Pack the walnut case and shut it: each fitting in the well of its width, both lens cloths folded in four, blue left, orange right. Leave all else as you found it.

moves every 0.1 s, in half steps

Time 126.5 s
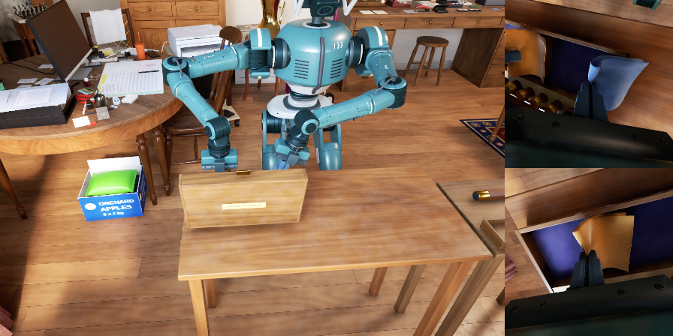C536 R475685474500600501600500509003e437610534 L522680478462593497592538508003e612615506

R450532495 L442538494497500524500
R458528496 L444534494497500522500
R464522497 L446532494497500522500
R474514498 L454526493497500518500
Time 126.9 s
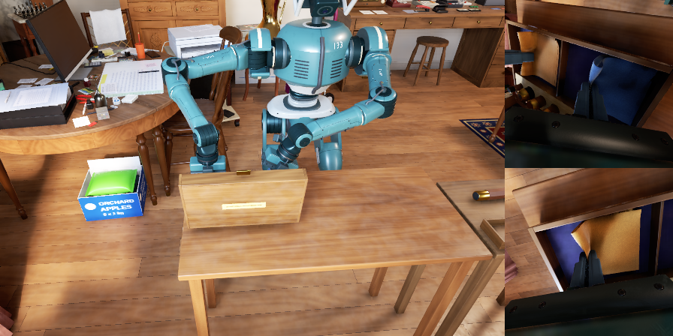C536 R466691473500600501600500508003e435611536 L510687477448586496585552507003e606624508

R484508498498500500515 L462520495498500514500
R492502499 L474514496499500510500
R496496499 L484508500499500506500
R498494498 L494504501499498504500
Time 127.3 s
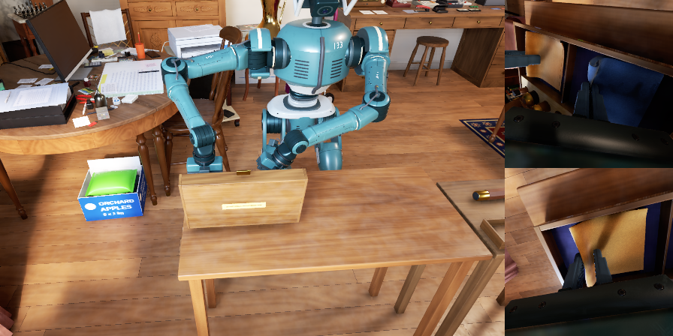C536 R464691473500600500600500508018e435611537 L505690476443582495582557507003e603629510

L498500500
L500500500500500500500
hold
hold
hold
